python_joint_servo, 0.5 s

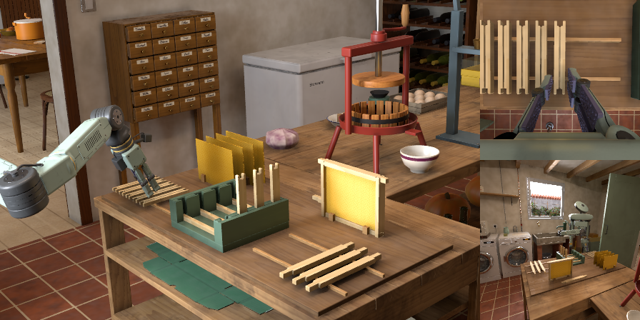R joints 67 89 -75 127 -96 81 32, 690 22 894, 37 20 -91, 48 -88 0, 27. Torso joints 616. Base. Camera 645 -1891 1583, 16 94 -31, 98 -18 -5
arm.servo_j([1.169, 1.547, -1.317, 2.224, -1.668, 1.416, 0.563])
arm.gripper.move(0.027)
torso.move(0.616)
base.move(0.000, 0.000, 0.000)

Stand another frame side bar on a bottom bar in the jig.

arm.servo_j([1.184, 1.504, -1.398, 2.245, -1.748, 1.375, 0.566])
